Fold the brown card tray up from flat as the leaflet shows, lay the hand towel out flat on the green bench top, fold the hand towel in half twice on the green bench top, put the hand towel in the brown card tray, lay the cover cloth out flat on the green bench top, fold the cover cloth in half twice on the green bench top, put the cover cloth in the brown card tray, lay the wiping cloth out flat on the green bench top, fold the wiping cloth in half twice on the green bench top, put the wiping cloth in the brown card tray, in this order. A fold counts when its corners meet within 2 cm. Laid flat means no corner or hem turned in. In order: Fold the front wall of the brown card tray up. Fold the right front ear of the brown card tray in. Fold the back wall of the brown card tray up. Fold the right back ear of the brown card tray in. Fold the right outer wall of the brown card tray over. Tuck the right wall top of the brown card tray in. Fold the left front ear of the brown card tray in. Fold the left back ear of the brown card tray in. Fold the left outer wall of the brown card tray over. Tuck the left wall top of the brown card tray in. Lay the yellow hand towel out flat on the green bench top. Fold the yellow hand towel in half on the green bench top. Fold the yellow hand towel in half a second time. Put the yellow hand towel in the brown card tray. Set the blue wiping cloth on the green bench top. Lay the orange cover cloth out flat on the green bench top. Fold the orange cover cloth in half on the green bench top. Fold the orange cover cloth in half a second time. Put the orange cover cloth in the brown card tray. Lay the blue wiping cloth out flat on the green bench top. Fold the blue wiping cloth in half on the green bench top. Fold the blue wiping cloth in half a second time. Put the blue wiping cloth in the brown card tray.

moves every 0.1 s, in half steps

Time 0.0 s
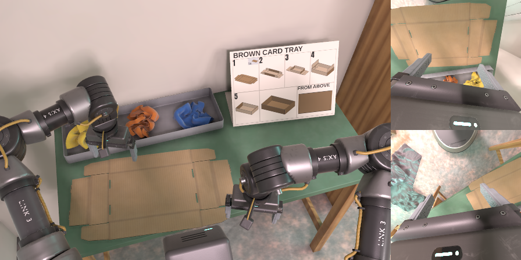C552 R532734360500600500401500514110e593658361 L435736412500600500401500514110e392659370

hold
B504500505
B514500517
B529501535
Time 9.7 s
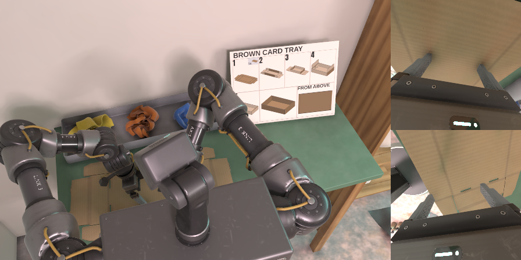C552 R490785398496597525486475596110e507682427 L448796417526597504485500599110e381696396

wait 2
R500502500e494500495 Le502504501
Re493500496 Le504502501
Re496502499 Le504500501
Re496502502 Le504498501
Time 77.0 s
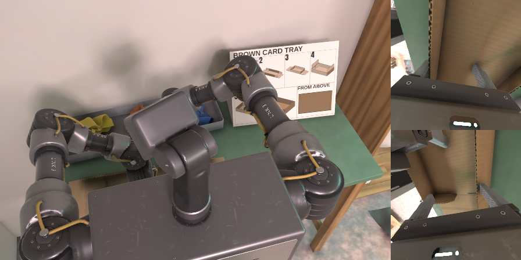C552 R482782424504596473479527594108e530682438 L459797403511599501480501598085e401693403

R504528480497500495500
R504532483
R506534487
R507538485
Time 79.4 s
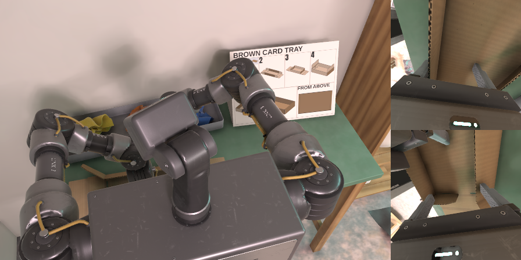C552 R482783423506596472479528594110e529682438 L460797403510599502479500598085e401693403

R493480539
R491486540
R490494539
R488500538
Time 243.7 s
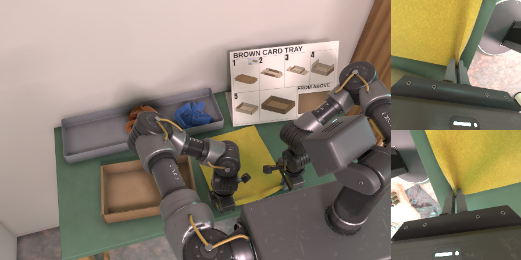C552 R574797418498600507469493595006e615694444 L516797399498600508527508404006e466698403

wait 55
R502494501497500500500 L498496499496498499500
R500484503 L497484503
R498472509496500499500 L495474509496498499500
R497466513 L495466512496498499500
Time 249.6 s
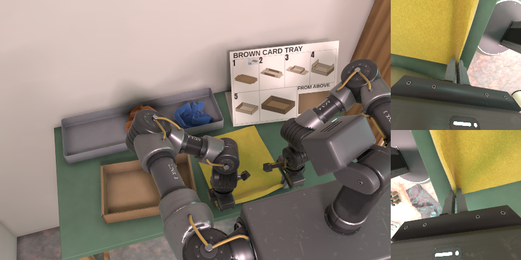C552 R573794419499600506469494595006e616692445 L516794400498600505528506404006e465695403

R496462517496502499500 L493462518
R494460519496502499500 L492460522496498499500
R492458525496502499500 L489454531e491452495
R488454532496500499500 L490452536496500499500
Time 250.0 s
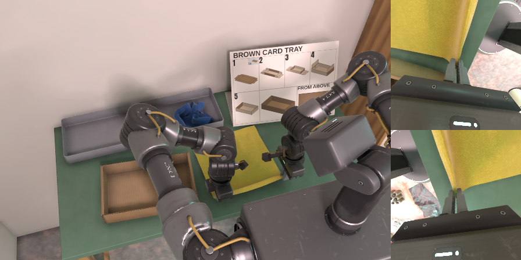C552 R573787422499600503470497595006e619684445 L514787403499600503529503405006e462687402

R487452542496500499500 L486450544496500499500
R485450551496502499500 L482450551496500499500
R481456558496502499500 L480458560496500499500
R476462567496500499500e491466495 L478464568496500499500
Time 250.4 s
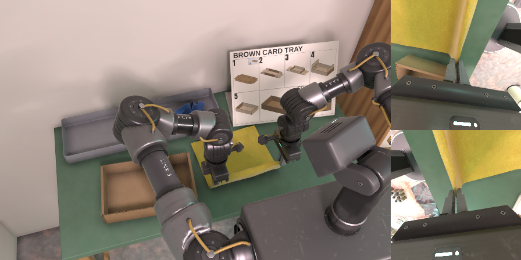C552 R569776433500600500471500596006e621677444 L511776414500600500529500404006e459679400

R473470574494500498500 L477472575494500498500
R470476580 L476478580496500499500
R472488581497500497500 L473490580497500500500
R473496583 L473498577
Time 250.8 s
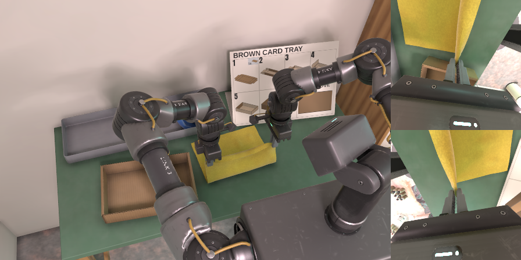C552 R563771448501600497471504596006e616673443 L506772430501600497529497404006e461675401

R474510578500500500500 L473508574
R475518571 L474516570500500500500
R480526560 L477524563
R484526549 L480528554
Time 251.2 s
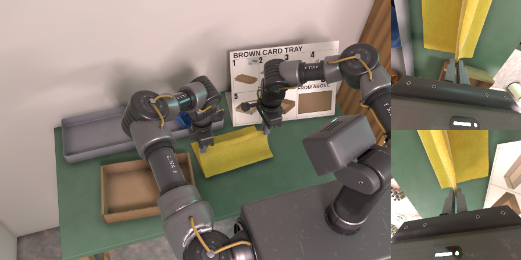C552 R558774463501600496471504595006e608677442 L501774444501600496529496404006e466678403

R487530539 L485530542
R488530535 L488530535
R491532529 L491530529
R492532525 L492530525
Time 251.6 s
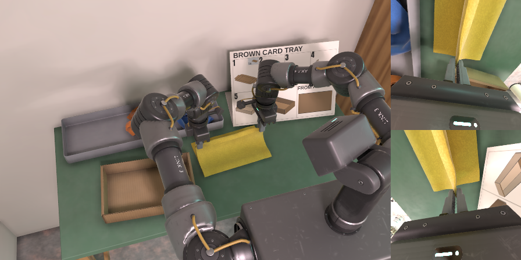C552 R556780471501600496471504595006e601683441 L498781452501600496529496404006e471683406

R494530519 L493530520
R494528516 L494526516
L498518509
R500508503
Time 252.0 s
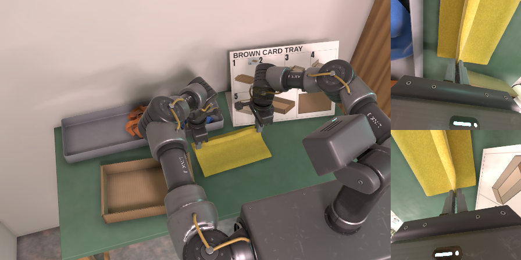C552 R555786474501600496470504595006e597688440 L497786455501600496529496404006e475688407

hold
R500500500
hold
hold
hold
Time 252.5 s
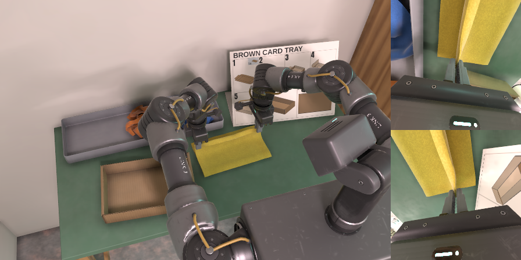C552 R555786474501600497471504595006e597688440 L497786455501600497529496404006e475688407

R500504503 L499504504
R498510506 L498510506
R495518512 L496518510500498500500
R494524516500498500500e479534490 L495522515
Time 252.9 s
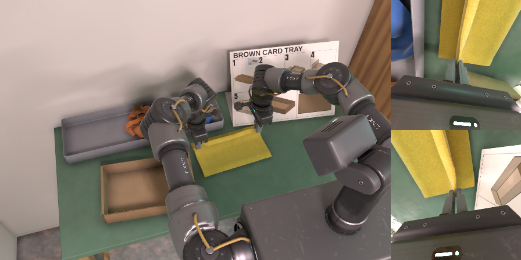C552 R554788475501600497471504595006e595690439 L496788457501600497530496405006e476690408

R493526518 L494524516500498500500
R493524518500498500500 L494524516
R494518513 L497520513
R496514510500498500520 L499516507500500500520
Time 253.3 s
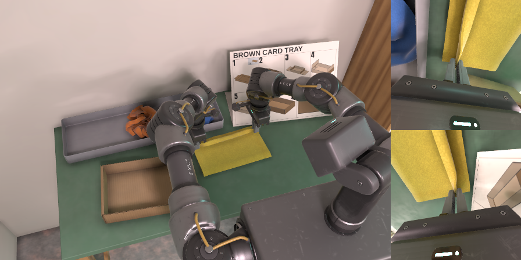C552 R553793479501600496469504595006e589697437 L495793460501600496531496405006e480694409

R498508506 L499506504
L499502502
hold
hold
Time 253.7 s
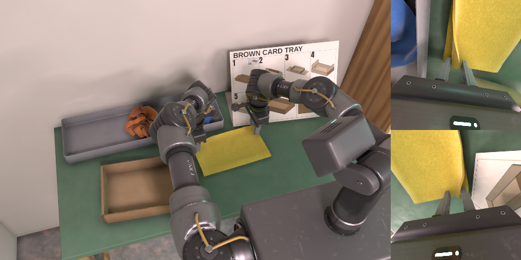C552 R553794479501600496469504595026e588699436 L495794460501600496531496405026e481695409

hold
hold
R499488502502500501500 L500488503
R497476503 L499474504500498500505
R499470504504500501500 L498460506
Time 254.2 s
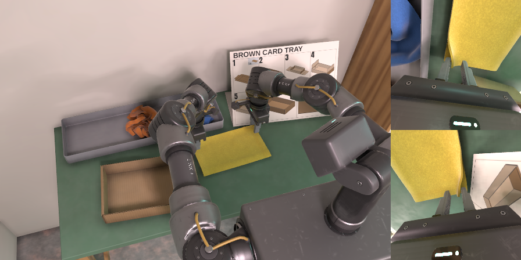C552 R552791480501600497469503595026e589697436 L495790461501600496531496405026e481694409

R500474500504500501505 L497456503500500500503
R502476501 L495448496504502495500
R502480501503502500503 L494442489508502488500
R502482501503506500500 L486438480510502479500
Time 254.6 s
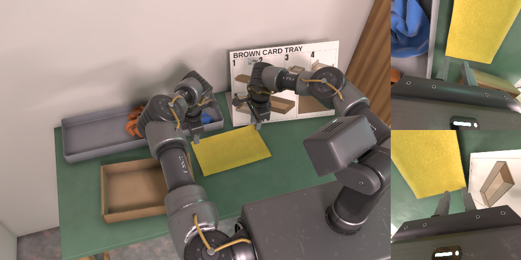C552 R553787480500600500469500595029e592692438 L494781461504600499530498405029e474686407

R500482497503510500500 L480442472511502472503
R502482494502516501500 L474442466511502469500
R507482492503522503503 L469446462509502468504e390476434
R509484489503532503500 L465452459509504468500
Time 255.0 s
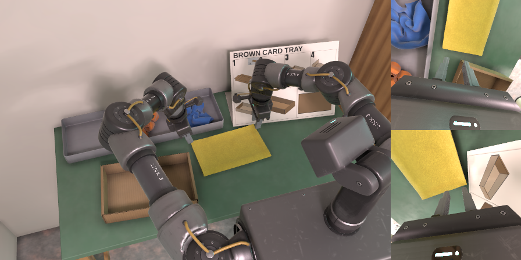C552 R553783479499600502482498598032e596689440 L488769453526596507528499404033e451679396

R509486489502538501505 L461460456509504468500
R508488488502540501500 L457468455508502470500
R505490488502542501500 L456474456507502471500
R504496490500540503500 L459482462505502476506
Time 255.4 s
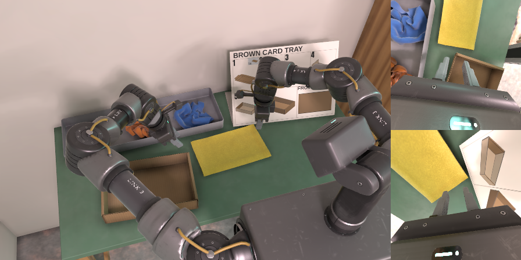C552 R555780477499600503511497599034e601687441 L480762444545589512526500404039e433680380

R502500491499540502503 L462486467507502480503
R504502493499540502500 L468490472506500481500
R502502491499540502500 L473494476503500484500
R504502490499540502500 L483498486
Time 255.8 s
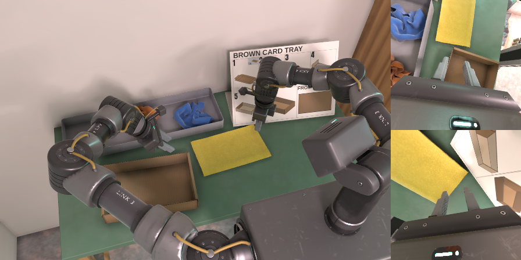C552 R555781475499600503538498593037e604689442 L473760439555582515526500403036e424682369

R502500491499540502503 L494500495
R504502493500540503500 L500500500500500500500
R504502493499538504500
R502502491497536503500
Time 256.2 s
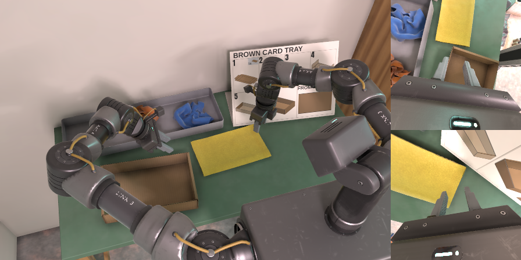C552 R556781474497600503562499579040e606691443 L473760439555582515526500403036e424683368

R502502491497536503500 L501500498
R501504493499534502500e507498501
R502504494499532502505 Le500498500
R501504496499530502500
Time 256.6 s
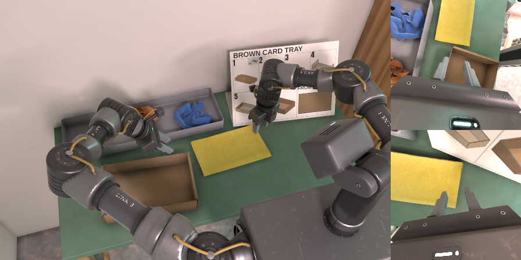C552 R556782472497600502579501562040e608692443 L473760439555582515526500404036e424684368

R500502497499528504503
R501508496497526503500
R501502498497522503500
R501504498499520502500
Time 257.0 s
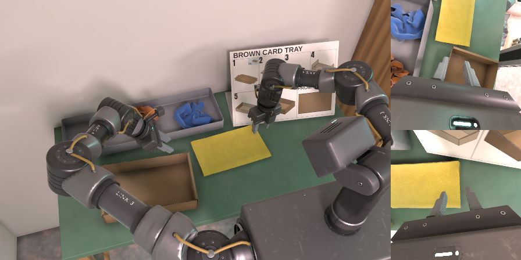C552 R556783472495600502588504547043e609693443 L473761439555582515526500403036e424682368

R501504498499518502500
R501504498499518502500
R501502498499516502500
R501504498499516502500 L500500500
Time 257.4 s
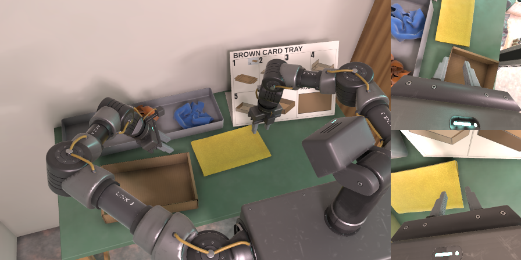C552 R556783472494600501593505536043e610694444 L473760439555582515526500403036e424682368

R501504498499514502500
hold
hold
hold
R497506497500500500504
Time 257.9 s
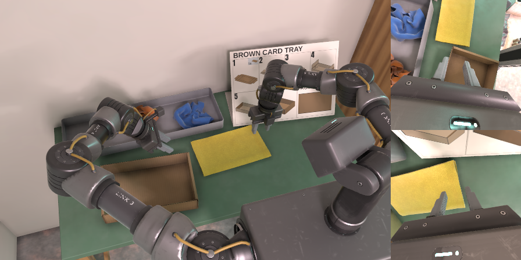C552 R556784472494600501595505531043e611695444 L473761439555582515526500403036e424682368

R495512496497500503500
R494522495496498505500
R494526495495498503500
R492534493495500503500
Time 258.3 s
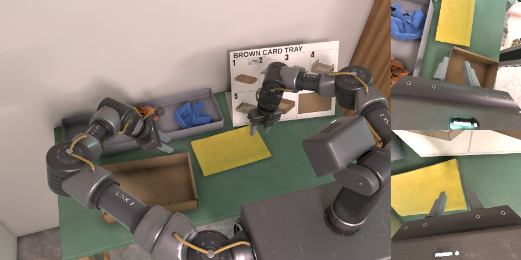C552 R555788471492600499594508532047e610698443 L473761439555582515526500403036e424682368

R494536495496500505500
R497534497497500503500
R500530500
R502522501500500500503
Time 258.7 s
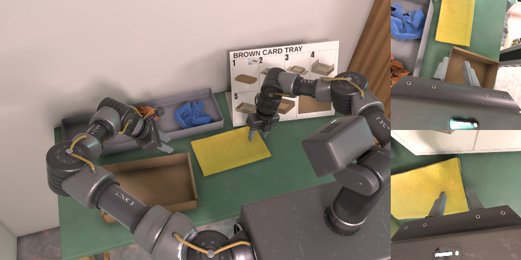C552 R554794470490599496594511532047e609703442 L473761439555582515526500403036e424682368

R501518498
R500510500
R500504500500500500493
R498502499
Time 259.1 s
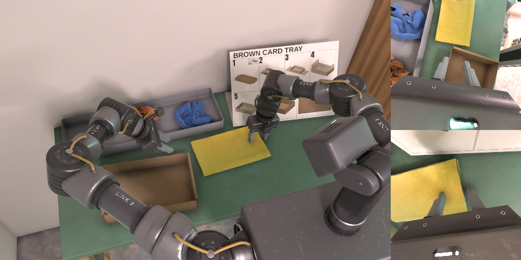C552 R554797470490599496594511532050e609704442 L473760439555582515526500403036e424682368

R496502499499500502486
R494502498500500503500
R496502499500500503494
R494502498499500504500
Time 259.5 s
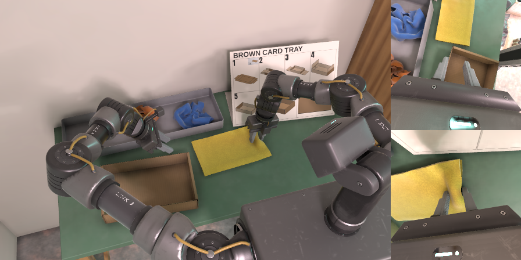C552 R553797470488599496594512532031e609704442 L473761439555582515526500403036e424682368

R496504499497500503495
R494504498499500504500
R494504498499500504495
R494504498498500506500
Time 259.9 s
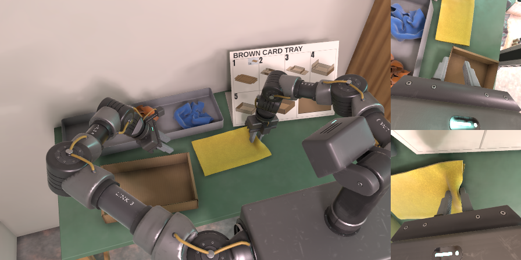C552 R552797469485599495594515532021e610705442 L473761439555582515526500403036e424682368

R494504498498500506495
R493502499496500507500
R494502498498500506492
R494504498499500504500
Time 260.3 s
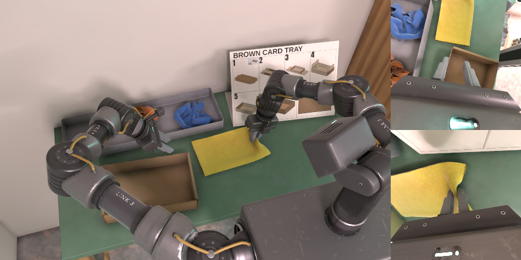C552 R551796469481598493593520531010e612706442 L473760439555582515526500403036e424682368

R497504497
hold
R498504499500500500497
R498504499500500500495
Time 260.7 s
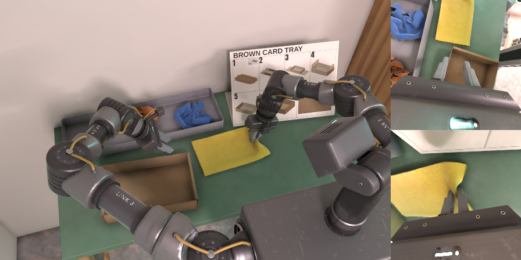C552 R551796469480598494593521531010e612706443 L473760439555582515526500403036e424682368

hold
hold
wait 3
R497494497
R494484498
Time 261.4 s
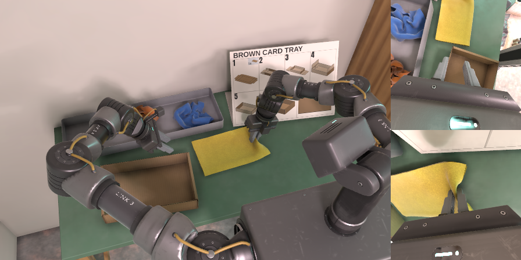C552 R550796469480598494593521531009e612706443 L473761439555582515526500403036e424682368

R490476496501500498500
R488472495
R485468493501500498500
R484464491501500498500
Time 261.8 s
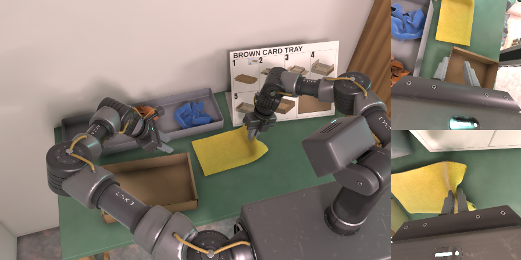C552 R548791468481598494593520531009e611702443 L473761439555582515526500403036e424682368

R477460490
R469456489500500497500
R460458489500500497500
R454460486501500496500
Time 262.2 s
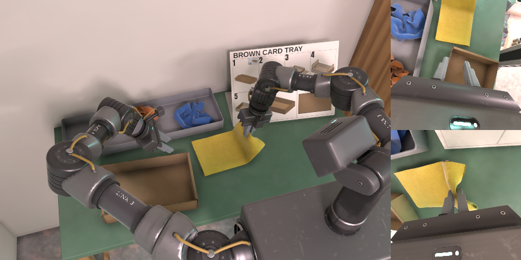C552 R543783466482598495593519531009e606697442 L473760439555582515526500403036e424682368

R448466484
R442472481503500500500
R436482479504500501500
R435490478506500502500
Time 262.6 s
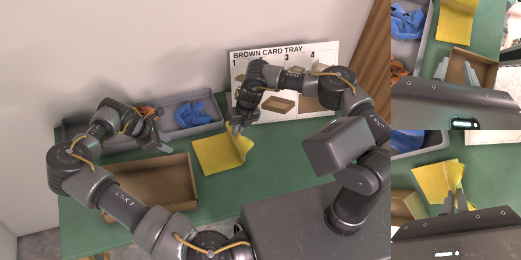C552 R531777463483599496593517532009e595694439 L473761439555582515526500403036e424682368

R434502475506502502500
R436512476506502502500
R443518480
R451518484
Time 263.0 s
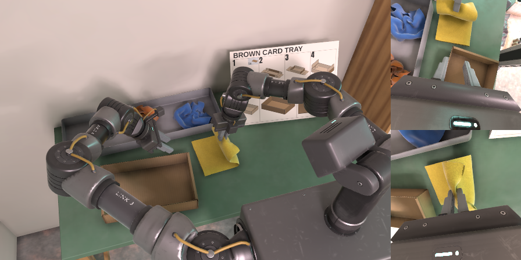C552 R518778458482598500593517532009e584695434 L473761439555582515526500403036e424682368

R461522487
R467524490
R473524492
R477522493
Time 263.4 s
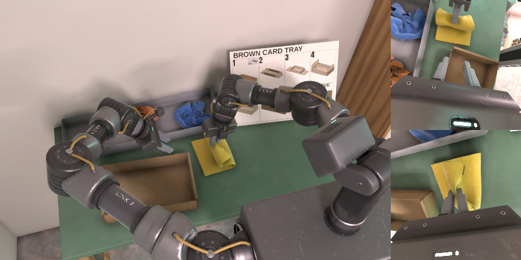C552 R511783456482598500593517532009e575699429 L473761439555582515526500403036e424682368

R481522494
R485520495
R490512496
hold
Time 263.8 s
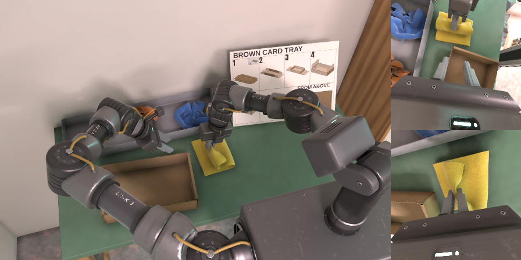C552 R507787455482598500593517532009e571701425 L473761439555582515526500403036e424682368

hold
hold
hold
R497504497
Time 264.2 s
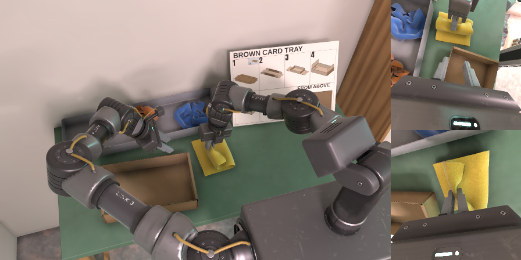C552 R507787455482598500593517532009e571701425 L473761439555582515526500403036e424682368

R493510496
R491514495
R493514496
R491514495
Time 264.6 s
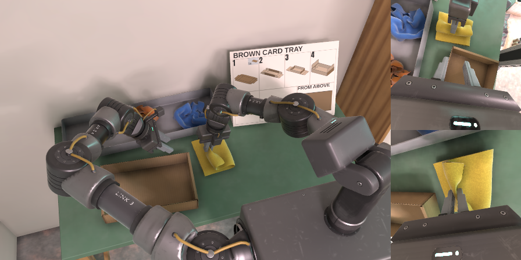C552 R506789454482598500593517532009e568703422 L473761439555582515526500403036e424682368

R491512498502500501531
hold
R497502500
hold
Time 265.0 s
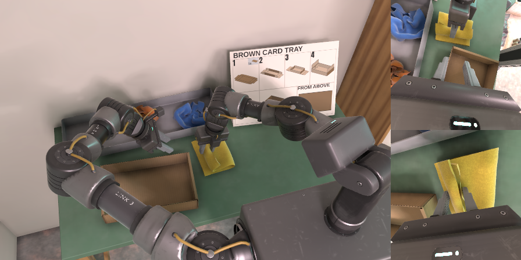C552 R505791454481598501593517532039e566704421 L473761439555582515526500403036e424682368

hold
hold
hold
hold
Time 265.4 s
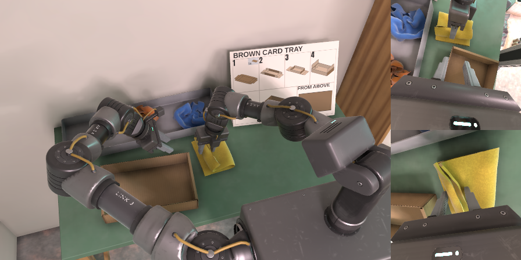C552 R505791454481598501593517532040e566704420 L473761439555582515526500403036e424682368

hold
hold
R497496497500500500503
R494492495500500503506
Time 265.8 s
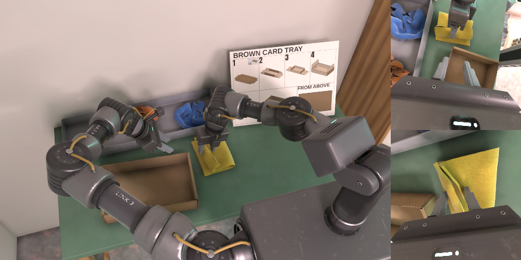C552 R504791454481598500593517532040e566704420 L473761439555582515526500403036e424682368

R488486495500500506500
R489482498502500507500
R486476498502500507500e515480516
R487472497501500508500
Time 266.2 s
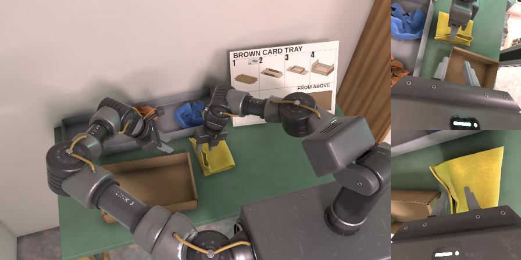C552 R502788453477597501592521532040e569702423 L473761439555582515526500403036e424682368

R487472497499500507500
R491474498500500506500
R494478500
R498484499500500503500
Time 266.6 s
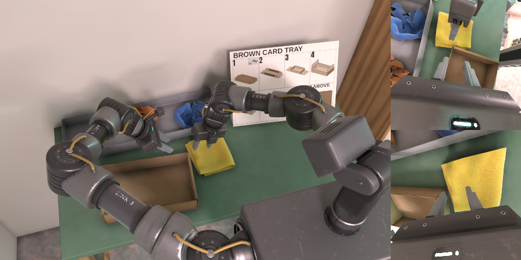C552 R500783452474596502592524532046e572699426 L473761439555582515526500403036e424682368

hold
R501498498499500502500
R500500500
hold
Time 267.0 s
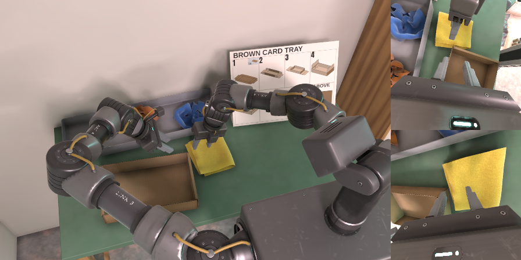C552 R500781452473596501591525532046e573698427 L473761439555582515526500403036e424682368

hold
R514492502 L500500500497496500500
R527484505 L500500503494492500500
R543476508 L500500503490488502500
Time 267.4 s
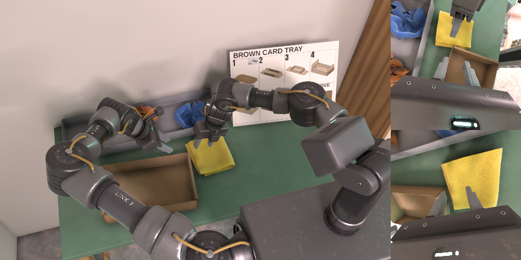C552 R502780453473596501591525532046e576697429 L473761439555582515529498404036e424682369

R550474509 L502500504490488502500
R563474513 L502500504490486502500
R570476514 L502500504490486502500
R581482517 L500502506489484504500
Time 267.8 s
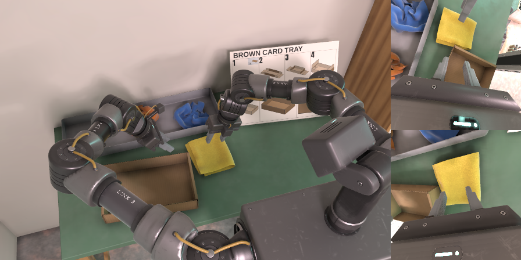C552 R514775455473596502591525532046e590694437 L473761440552584514538492408036e425682370

R586486517500500500503 L502504507489484504503
R593492518 L503506508486480504500
R592494516498500499497 L503506508486478504500
R588498515 L502504510486476504496
